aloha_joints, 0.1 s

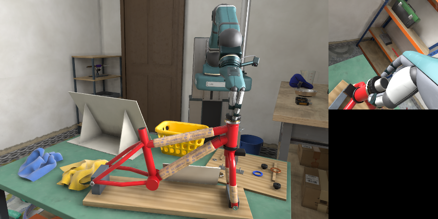R joints 5 50 64 28 0, 795 -47 1050, 0 0 -100, 100 -9 0, 29, tips 17 16 124, 14 76 125, 6 45 71. Torso joints 702. Base. Camera 1470 -212 1234, -97 -6 -26, -6 100 2
[0.085, 0.880, 1.124, 0.494, 0.003, 0.30, 0.017, 0.016, 0.124, 0.014, 0.076, 0.125, 0.006, 0.045, 0.071, 0.702, 0.000, 0.000, 0.000]

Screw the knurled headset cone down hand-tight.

[0.085, 0.881, 1.123, 0.495, 0.003, 0.27, -0.002, 0.020, 0.124, 0.031, 0.072, 0.125, 0.006, 0.045, 0.070, 0.702, 0.000, 0.000, 0.000]
